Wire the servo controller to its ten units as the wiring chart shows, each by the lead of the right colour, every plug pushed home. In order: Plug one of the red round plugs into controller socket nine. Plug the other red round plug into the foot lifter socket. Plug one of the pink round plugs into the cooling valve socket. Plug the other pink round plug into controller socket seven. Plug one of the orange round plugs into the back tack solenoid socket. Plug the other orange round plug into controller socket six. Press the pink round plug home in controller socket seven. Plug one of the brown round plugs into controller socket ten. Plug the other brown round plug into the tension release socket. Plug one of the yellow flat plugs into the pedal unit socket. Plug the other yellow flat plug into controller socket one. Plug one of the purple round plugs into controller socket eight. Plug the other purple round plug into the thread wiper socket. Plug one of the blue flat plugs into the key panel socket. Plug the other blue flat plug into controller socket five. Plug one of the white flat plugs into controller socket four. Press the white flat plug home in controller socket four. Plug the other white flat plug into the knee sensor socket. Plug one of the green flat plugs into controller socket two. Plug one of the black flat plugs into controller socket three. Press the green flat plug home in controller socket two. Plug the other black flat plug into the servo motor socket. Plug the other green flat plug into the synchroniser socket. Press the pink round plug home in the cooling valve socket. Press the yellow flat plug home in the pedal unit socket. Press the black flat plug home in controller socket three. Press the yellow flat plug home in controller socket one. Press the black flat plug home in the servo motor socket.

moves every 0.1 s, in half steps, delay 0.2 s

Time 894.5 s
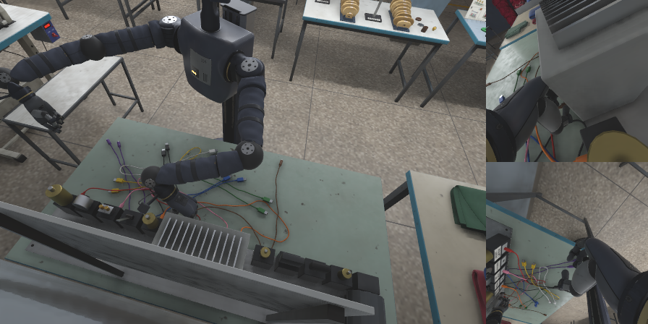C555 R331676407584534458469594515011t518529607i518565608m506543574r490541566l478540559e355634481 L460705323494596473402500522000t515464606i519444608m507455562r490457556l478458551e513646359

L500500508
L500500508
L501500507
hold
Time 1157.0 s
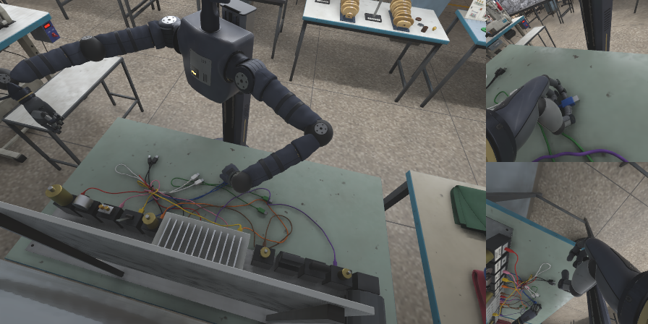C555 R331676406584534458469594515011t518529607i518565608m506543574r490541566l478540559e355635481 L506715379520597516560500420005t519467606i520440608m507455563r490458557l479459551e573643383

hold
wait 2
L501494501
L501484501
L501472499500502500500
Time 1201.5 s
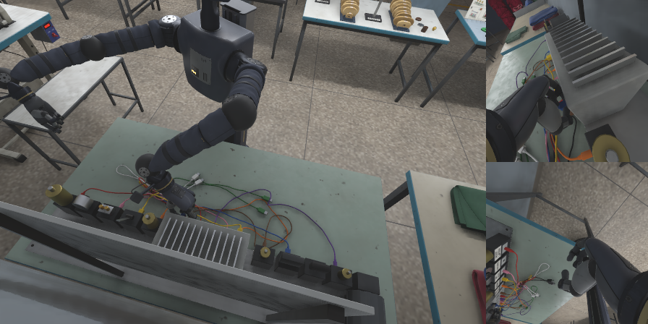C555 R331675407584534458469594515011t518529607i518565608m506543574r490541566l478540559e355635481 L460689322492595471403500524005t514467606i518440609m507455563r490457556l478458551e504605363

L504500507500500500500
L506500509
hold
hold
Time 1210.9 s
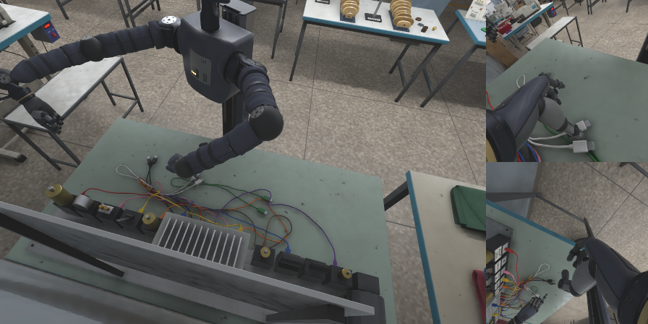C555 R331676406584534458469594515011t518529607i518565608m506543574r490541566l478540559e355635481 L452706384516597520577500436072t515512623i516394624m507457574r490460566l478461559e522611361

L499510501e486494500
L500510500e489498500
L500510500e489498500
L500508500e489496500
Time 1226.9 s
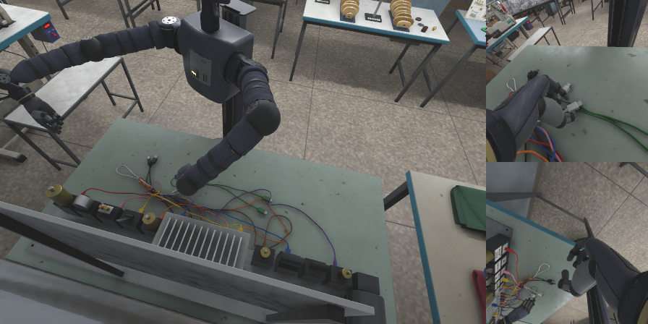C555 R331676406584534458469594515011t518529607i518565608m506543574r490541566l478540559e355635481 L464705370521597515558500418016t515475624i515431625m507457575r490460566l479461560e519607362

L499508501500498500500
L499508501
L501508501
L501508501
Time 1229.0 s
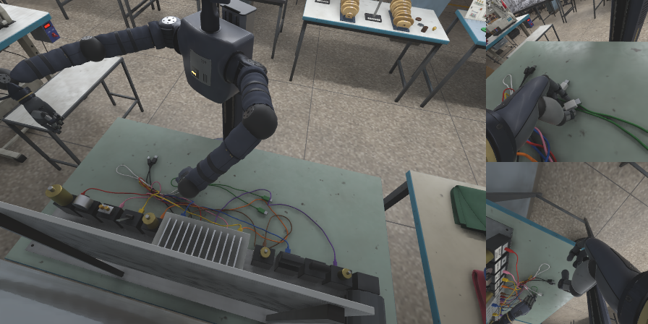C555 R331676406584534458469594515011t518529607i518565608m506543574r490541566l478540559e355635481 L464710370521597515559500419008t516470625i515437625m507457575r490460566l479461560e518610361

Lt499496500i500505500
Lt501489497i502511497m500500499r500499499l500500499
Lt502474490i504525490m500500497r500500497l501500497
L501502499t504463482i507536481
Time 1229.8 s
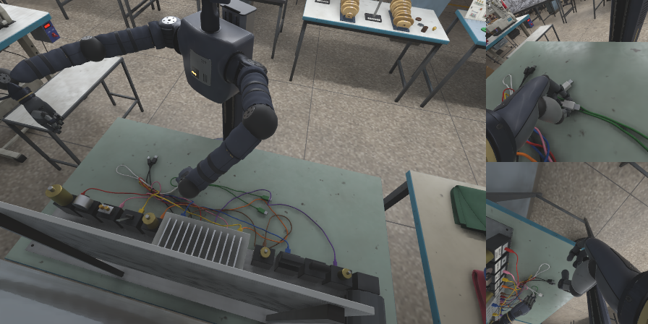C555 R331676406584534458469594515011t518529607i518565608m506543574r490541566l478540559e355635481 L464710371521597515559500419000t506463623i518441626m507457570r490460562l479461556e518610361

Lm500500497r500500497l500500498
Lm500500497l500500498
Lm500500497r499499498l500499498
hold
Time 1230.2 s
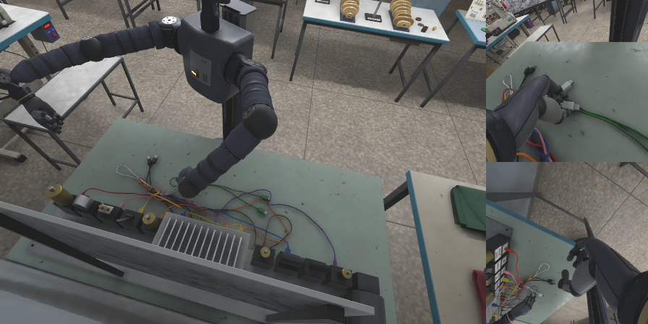C555 R331676406584534458469594515011t518529607i518565608m506543574r490541566l478540559e355635481 L464710370521597516559500419000t505463623i517441626m507456567r491460559l479461553e518610361

Lm500499498l500499499
Lm500499498r500499499l500499499
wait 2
Lt513468485i505532483r500498499l500499499
Lt512471488i504529486
L501500499t512474490i504526488
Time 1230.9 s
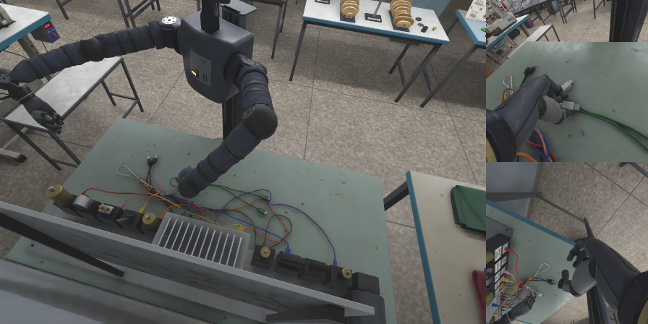C555 R331676406584534458469594515011t518529607i518565608m506543574r490541566l478540559e355635481 L464710370521597515559500419000t505463623i517441626m507455563r490458556l478459551e518610361

L501498499t512477492i503524490
L500496500t511480494i502520492
L500496500t510487497i502513496m500499499
L500496500t509489498i502511497
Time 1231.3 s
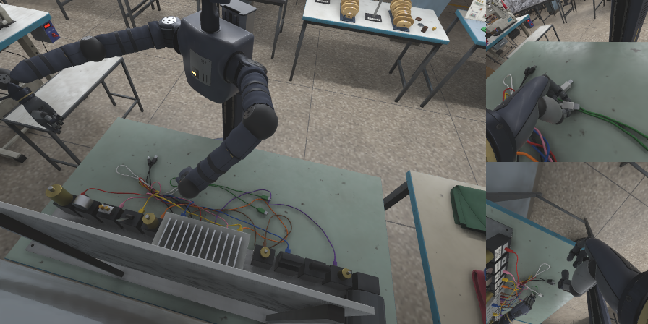C555 R331676406584534458469594515011t518529607i518565608m506543574r490541566l478540559e355635481 L464710370521597515559500419002t507465624i516441626m507456563r490457556l478458550e518610361

L500496500
L500496500
L500496500m500500501
Ll500500501
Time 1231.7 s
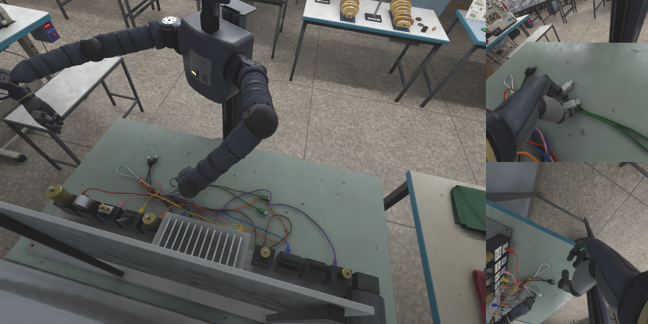C555 R331676406584534458470594515011t518529607i518565608m506543574r490541566l478540559e355635481 L464709370521597515559500419005t513466625i516440626m507455562r490457556l478458550e518610361

hold
hold
Li501511496
hold
L501498501t502486496i502513496
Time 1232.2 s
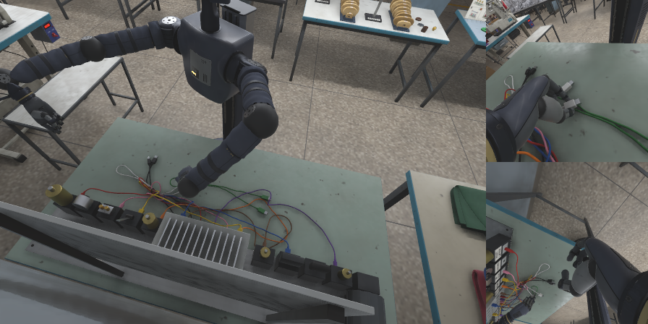C555 R331676406584534458469594515011t518529607i518565608m506543574r490541566l478540559e355635481 L464709370521597515559500419005t514466625i516440626m507455563r490457556l478458551e518609361

L501494501i502514496
L503486503
L504480501l501500500
L508476500499502499500
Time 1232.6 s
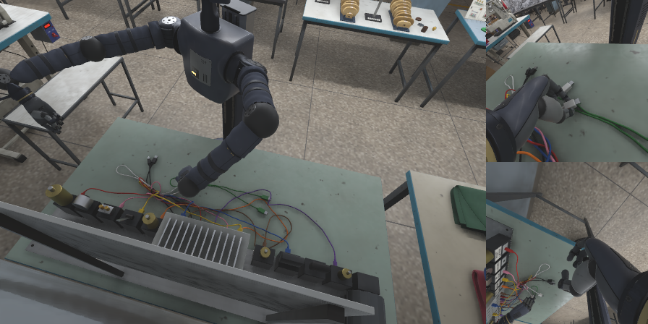C555 R331676406584534458470594515011t518529607i518565608m506543574r490541566l478540559e355635481 L465707370521597515559500419004t514466625i515440626m507455563r490457556l478458551e519608361

L514472500499508499500
L521474499500514500500
L524476496500518500500
L525480494500518500500
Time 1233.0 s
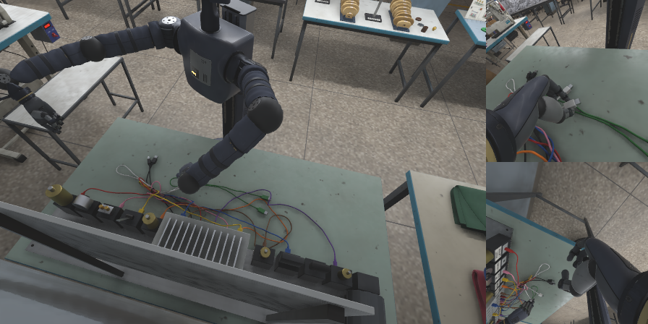C555 R331676406584534458470594515011t518529607i518565608m506543574r490541566l478540559e355635481 L468702370522597514554500416004t513466625i515440626m507455563r490457556l478458551e522605363

L528482495500520500500
L530484493500520500500
L531484492500520500500
L530486490501520499500
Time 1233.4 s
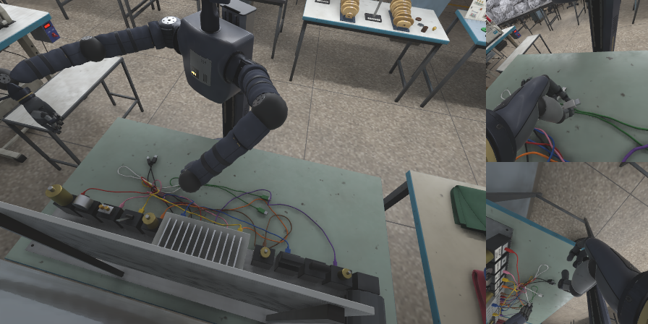C555 R331676406584534458470594515011t518529607i518565608m506543574r490541566l478540559e355635481 L473698369523597510542500409004t513466625i515440626m507455563r490457556l478458551e524602364

L527486487501520499500e510498501
L526486486499518499500e513498501
L527486485499518499500
L528488483500518500500
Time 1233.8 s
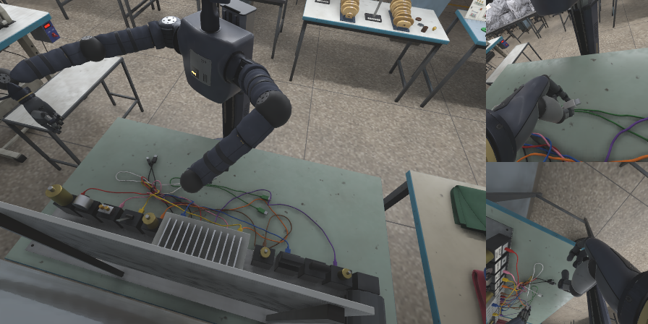C555 R331676406584534458470594515011t518529607i518565608m506543574r490541566l478540559e355635481 L479695366525597507528499404004t513466625i515440626m507455563r490457556l478458551e527602364

L527488482500516500500
L524488482500516500500
L526488480500516500500
L526488480501516499500
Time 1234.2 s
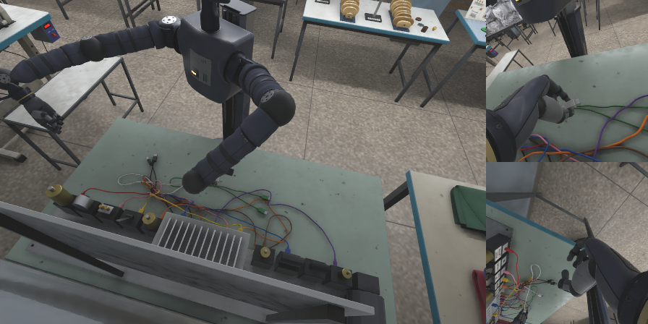C555 R331676406584534458470594515011t518529607i518565608m506543574r490541566l478540559e355635481 L485692362525597503516499401004t513466625i515440626m507455563r490457556l478458551e529601365

L526488480500516497500
L527488482499516499500
L527488482500516500500
L526490483500514500500
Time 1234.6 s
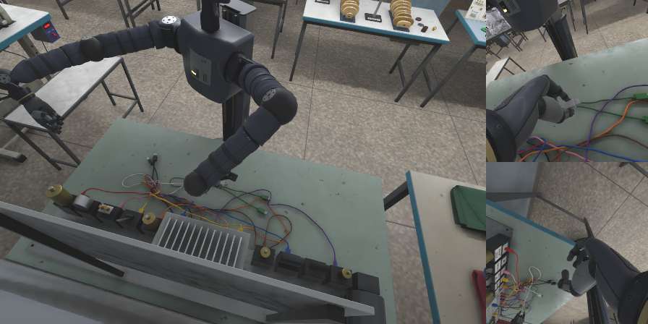C555 R331676406584534458470594515011t518529607i518565608m506543574r490541566l478540559e355635481 L491690358526597500504499400004t513466625i515440626m507455563r490457556l478458551e530600366

L520492486500512500500
L516492490500510500500
L511494492499506499500
L509496494499504499500
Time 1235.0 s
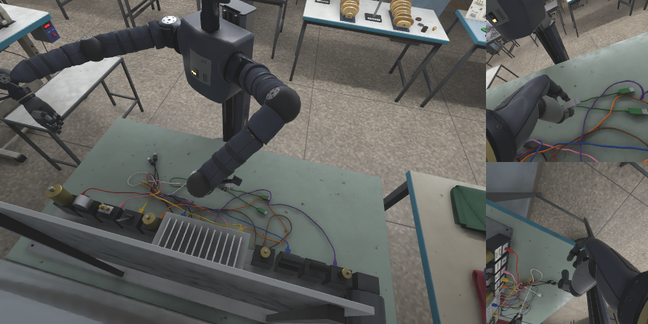C555 R331676406584534458470594515011t518529607i518565608m506543574r490541566l478540559e355635481 L495688355525597498495500400004t513466625i515440626m507455563r490457556l478458551e532599366

hold
hold
hold
hold
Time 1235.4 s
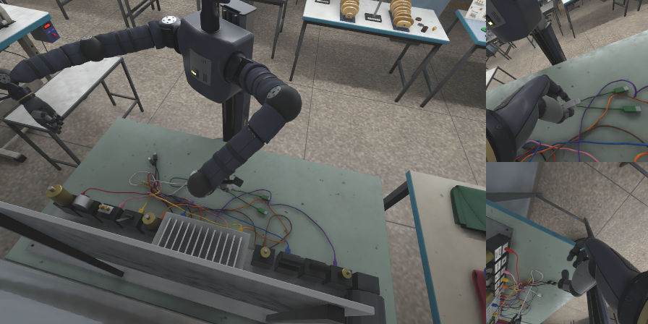C555 R331676406584534458469594515011t518529607i518565608m506543574r490541566l478540559e355635481 L496688354526597497493499400004t513466625i515440626m507455563r490457556l478458551e532599366

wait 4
L499500499501504501500
L497500497501508501500t503484495i503516495
L496498496500514500500
L494496494500520500500
L493496493500524500500
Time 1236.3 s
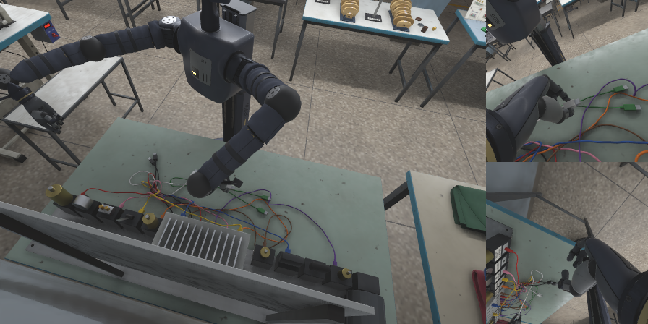C555 R331676406584534458469594515011t518529607i518565608m506543574r490541566l478540559e355635481 L496688354525597497489500401004t513466625i516440626m507455563r490457556l478458551e530599366

L492496491500526500500
L490494490500528500500
L490494490500528500500
L490494490499528499500
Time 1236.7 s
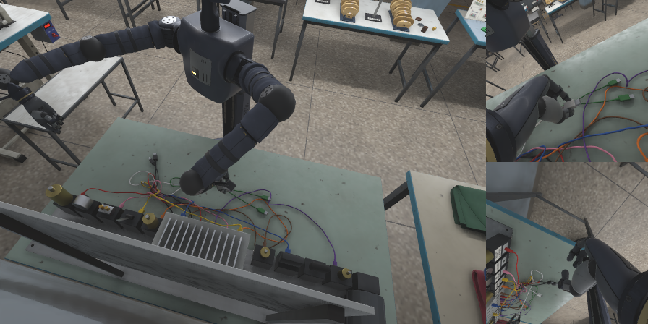C555 R331676406584534458469594515011t518529607i518565608m506543574r490541566l478540559e355635481 L494687352524597493471500404004t513466625i516440627m507455563r490457556l478458551e526598366

L492496491500530500500
L492496491500530500500
L492496491500528500500
L490496490500528500500e486500500
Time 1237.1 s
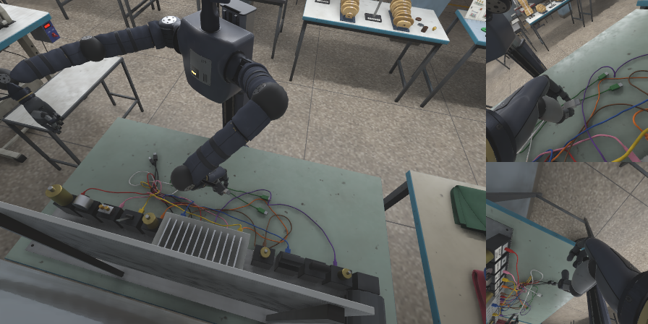C555 R331676406584534458469594515011t518529607i518565608m506543574r490541566l478540559e355635481 L492686349522597488451500413004t513466625i516440627m507455563r490457556l478458551e522596366

L490496490500528500500e489500500
L490496490500528500500
L489496489500528500500
L487496490500530500500
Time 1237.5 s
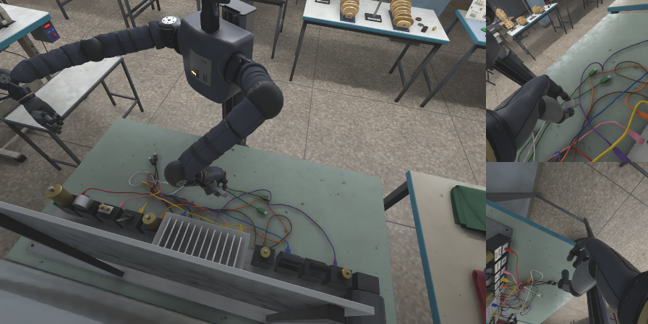C555 R331676406584534458470594515011t518529607i518565608m506543574r490541566l478540559e355635481 L490685347519597483434500425004t513466625i516440627m507455563r490457556l478458551e519596366

L487498490499530499500
L487498487499528499500
L487498487500528500500e497508497
L486498489500528500500e507516493
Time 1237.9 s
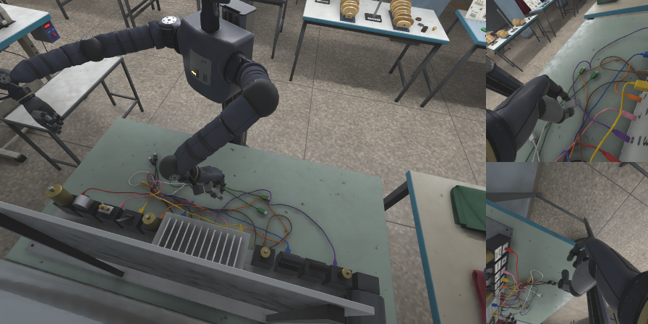C555 R331676406584534458469594515011t518529607i518565608m506543574r490541566l478540559e355635481 L487684344516597479419500441004t513466625i516440627m507455563r490457556l478458551e515594367

L487500487500528500500e503510494
L486500486500528500500e493500499
L485500487500528500500e490498501
L483502486500528500500
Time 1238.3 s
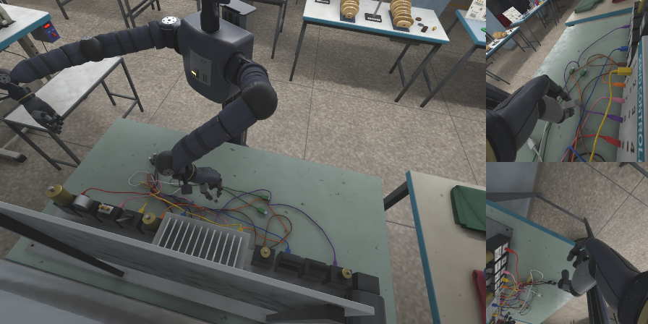C555 R331676406584534458469594515011t518529607i518565608m506543574r490541566l478540559e355635481 L484684341511597477409500459004t513466625i516440627m507455563r490457556l478458551e515596366

L483502486500530500500
L486502486500530500500t504484495
L486502486500528500500
L483502483500528500500
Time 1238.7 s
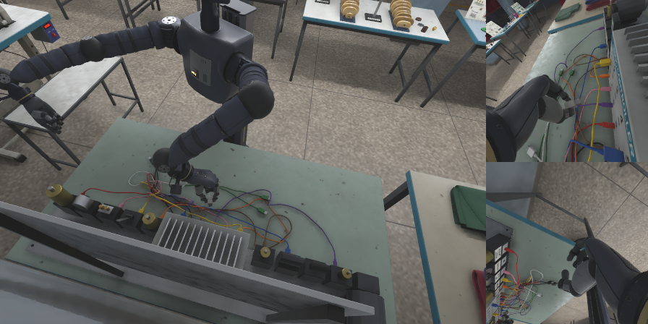C555 R331676406584534458470594515011t518529607i518565608m506543574r490541566l478540559e355635481 L480685338506597475402501479004t513466625i516440627m507455563r490457556l478458551e514596366

L482502482500528500500e504510496
L482504479500528500500e513520490
L485504476503528500500e509516492
L489504474503522500500e501508496
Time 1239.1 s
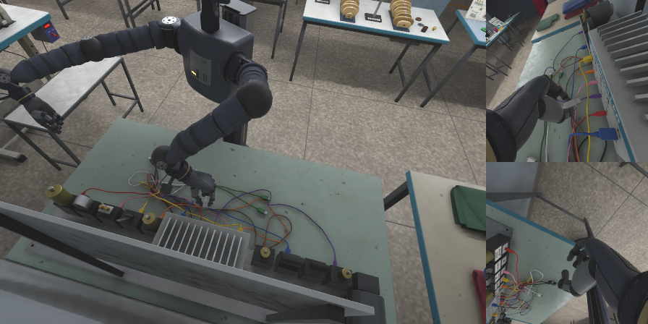C555 R331676406584534458470594515011t518529607i518565608m506543574r490541566l478540559e355635481 L476685334501597475400501500004t515466625i516440627m507455563r490457556l478458551e514598365

L492502477503516497500
L493502482503512497500
L494502486
L497502491500502500500
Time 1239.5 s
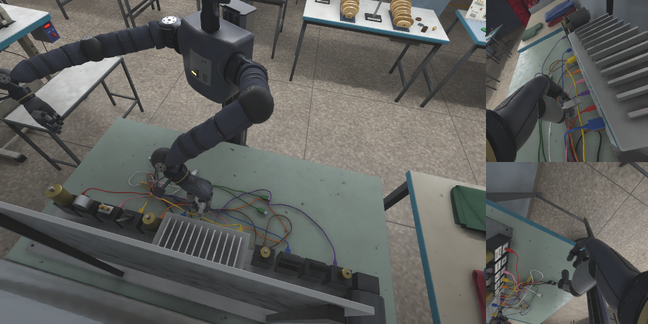C555 R331676406584534458469594515011t518529607i518565608m506543574r490541566l478540559e355635481 L474686329498597477401502515004t515466625i516440627m507455563r490457556l478458551e513599365

hold
hold
hold
hold
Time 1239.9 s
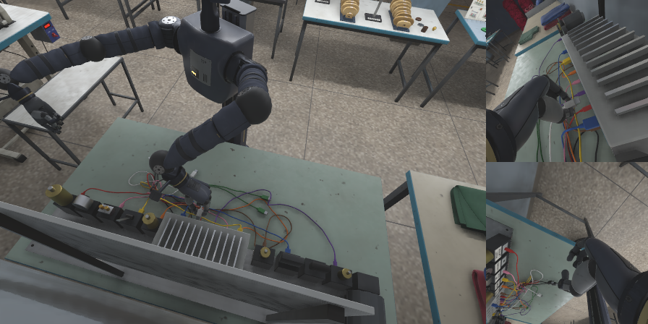C555 R331676406584534458470594515011t518529607i518565608m506543574r490541566l478540559e355635481 L473686328498597478401502517004t515466625i516440627m507455563r490457556l478458551e513599364

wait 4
L500498497501502501500t501484495i502516494
L500498494
L500496492504504501500
L499496490504504501500
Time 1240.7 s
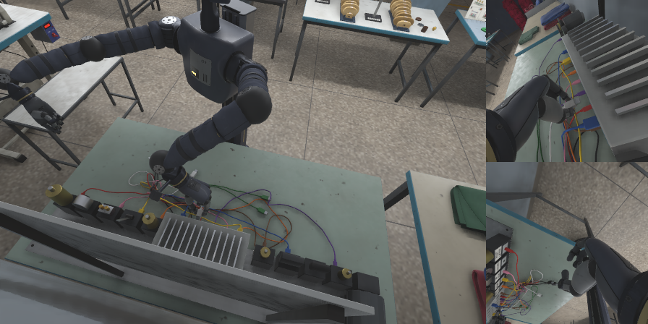C555 R331676406584534458470594515011t518529607i518565608m506543574r490541566l478540559e355635481 L473686328498598478402501518004t515466625i516440626m507455563r490457556l478458551e513599364

L499496487504504501500
L497496489504504501500
L499498490504504501500
L499498493
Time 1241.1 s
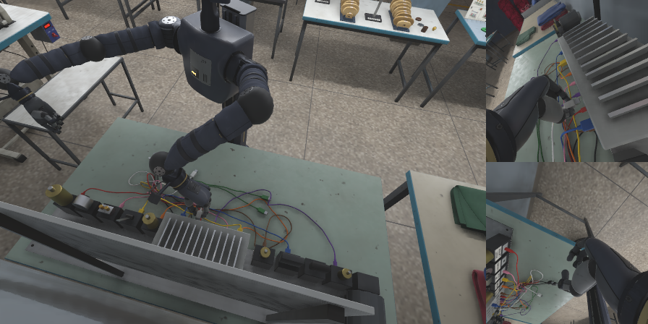C555 R331676406584534458469594515011t518529607i518565608m506543574r490541566l478540559e355635481 L473686325496598482402500521004t514466625i516440626m507455563r490457556l478458551e514599364

L500498497501502501500
hold
hold
hold
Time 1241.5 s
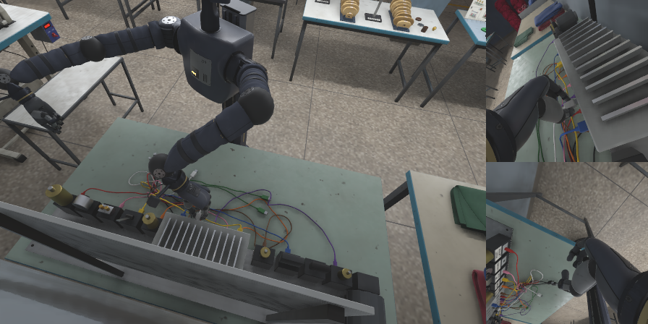C555 R331676406584534458470594515011t518529607i518565608m506543574r490541566l478540559e355635481 L473685324495598483403499522004t514466625i516440626m507455563r490457556l478458551e515599364

hold
hold
hold
hold
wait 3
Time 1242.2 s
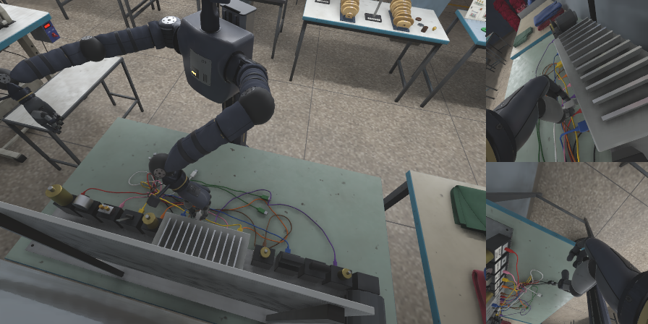C555 R331676406584534458470594515011t518529607i518565608m506543574r490541566l478540559e355635481 L473685324495598483403499522004t514466625i516440626m507455563r490457556l478458551e515599364

hold
hold
hold
hold
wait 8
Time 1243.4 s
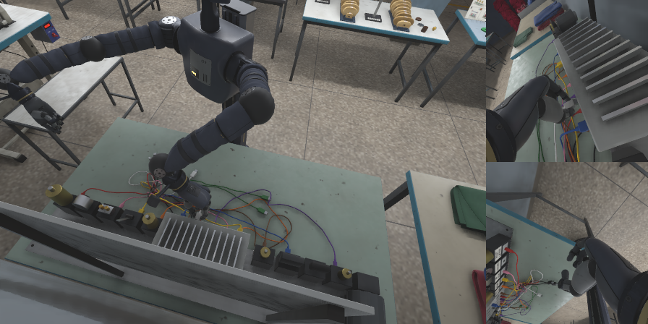C555 R331676406584534458469594515011t518529607i518565608m506543574r490541566l478540559e355635481 L473685324495598483403499522004t514466625i516440626m507455563r490457556l478458551e515599364

hold
L500500500
L499500499501500499500
hold
L497500497501500499500
L497500497
L497500497
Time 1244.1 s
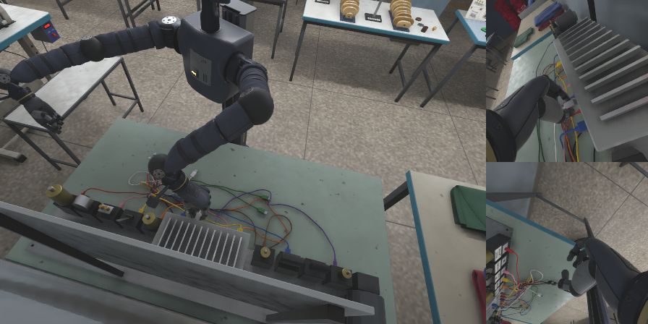C555 R331676406584534458470594515011t518529607i518565608m506543574r490541566l478540559e355635481 L473685324496599484403499522004t514466625i516440626m507455563r490457556l478458551e514600364

L499500496t500484495
hold
L500500497
L500500497
